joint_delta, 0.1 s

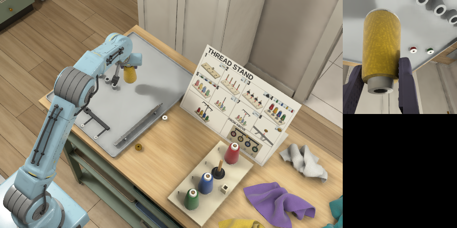R joints -4 41 17 82 -18 49 -35, 672 182 156, 24 20 -95, -65 76 0, 43. Torso joints 530. Base. Camera -21 -639 1464, 42 34 -84, 66 -75 2

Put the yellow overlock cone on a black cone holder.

R543468491542518484509491 B500500500
